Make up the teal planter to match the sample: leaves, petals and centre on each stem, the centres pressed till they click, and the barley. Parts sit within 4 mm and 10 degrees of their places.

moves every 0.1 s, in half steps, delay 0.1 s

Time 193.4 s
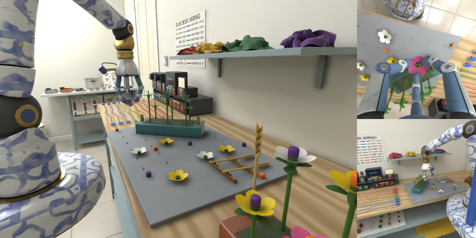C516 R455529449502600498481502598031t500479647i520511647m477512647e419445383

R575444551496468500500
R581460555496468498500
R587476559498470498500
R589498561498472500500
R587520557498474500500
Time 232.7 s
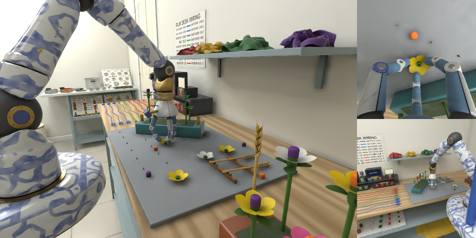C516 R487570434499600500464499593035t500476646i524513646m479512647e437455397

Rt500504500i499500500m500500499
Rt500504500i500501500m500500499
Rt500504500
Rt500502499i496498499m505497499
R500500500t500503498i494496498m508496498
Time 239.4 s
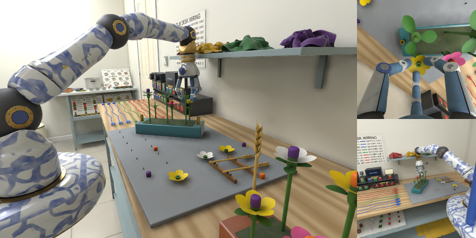C516 R511539469504600495435507576029t500480646i523512646m482510646e452478414

R500508500
R500508500
hold
R498502498
Rt500503499i494498498m506497498
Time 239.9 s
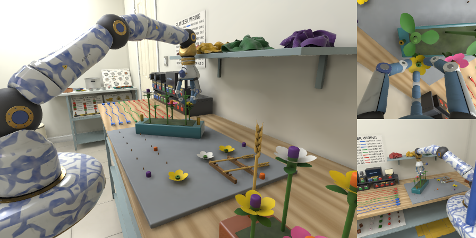C516 R511541469504600495435507576028t500481646i522512646m482510647e452478414

hold
hold
R500498500t500501499i495498498m505498497
Rt500495501i500501500m499501499
R500498500t500485501i507505500m490507500
Rt500481501i511507500m485510500
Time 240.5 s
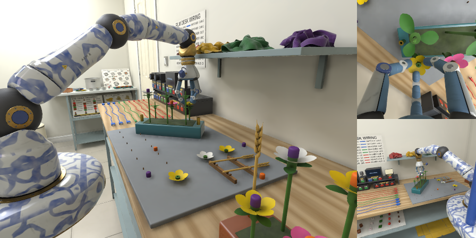C516 R511540469504600495435507576029t500479646i522512646m481510646e452478414

Rt500483500i512507500m485510500
Rt500492500i507504500m492505500
hold
hold
R500494500
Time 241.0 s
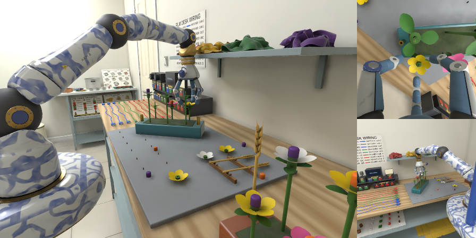C516 R511540469504600495435507576063t500461647i534520646m466520646e452478414

R500478498500502500500
R498460492500504498500
R494440476502510498500
R487432452502518500500
R485444426502526502500
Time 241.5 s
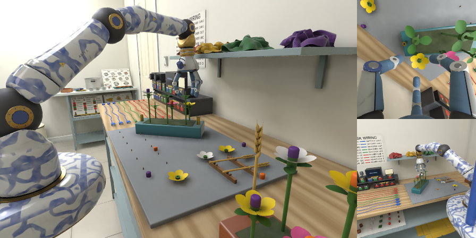C516 R510528464505600496441506581063t500461647i534520646m466520646e449471409

R485464412502530502500
R487482404502532502500
R491496404500534502500
R499508408500536500500
R505518414502536500500
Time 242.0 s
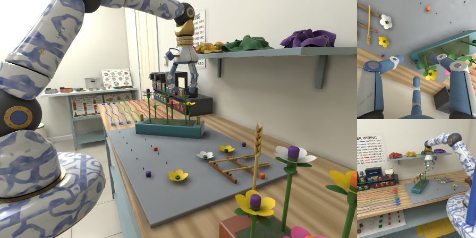C516 R507524439503600497469504595063t500461647i534520646m466520646e440455394

R509526414502536502500
R513532420500534502500e492488480
R517538424500534500500
R519546428500536500500
R525554428502536500500
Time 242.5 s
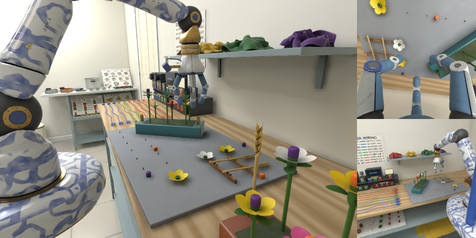C516 R511535417501600498502502600063t500461647i534520646m466520646e439451387

R529564434502534502500
R529572444500530502500
R527576454500526500500
R520572468500520500500
R512562482500514500500
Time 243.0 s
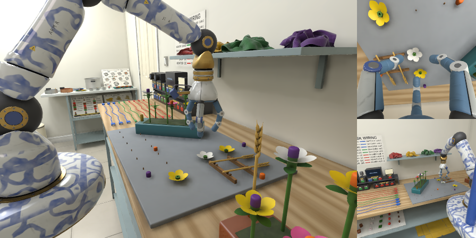C516 R519554403499600500529501596063t500461647i534520646m466520646e448456388

R506548492500508498500
R502534498500504498500
R498522500
R498512500
R500506500
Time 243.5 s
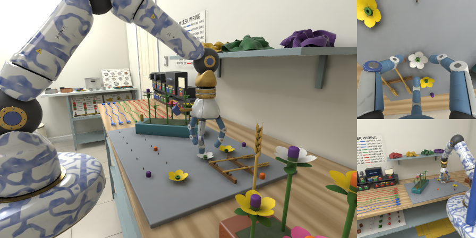C516 R520563402500600499533501594063t500461647i534520646m466520646e451459389

hold
hold
hold
hold
R500508500
R502518500502500500500
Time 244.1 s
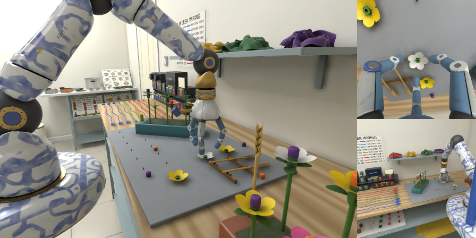C516 R520564402500600500533500594063t500461647i534520646m466520646e452459390

R502522500
R500520500
R500514500500498500500
R500510498
R500506498
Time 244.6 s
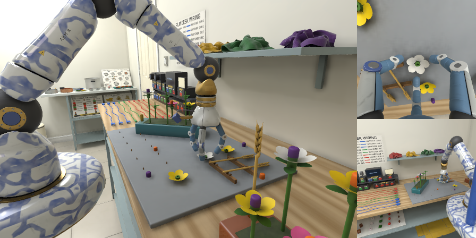C516 R520569402500600500532500595063t500461647i534520646m466520646e454461390

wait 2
Rt500503500i498499500m502499500
Rt500505500i496498500m504497500
Rt500505500
Rt500505500i496498500m504497500
Rt500505500i497498500m504498500
